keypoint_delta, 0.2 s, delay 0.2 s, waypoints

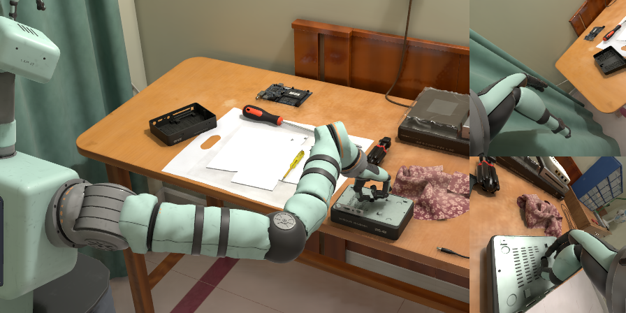R 236 972 1262, -1 100 0, 99 1 15, 2, tips 15 28 91, 15 47 91, 5 37 57. L -557 644 1666, 0 100 0, -52 0 -85, 81, tips 13 10 103, 18 -89 104, 3 -89 105. Camera 1017, -4 55 83, 100 7 0

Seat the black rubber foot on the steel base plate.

R501510499507500502498500501t500501500i500499500m500499499 L500499499500501501500501501
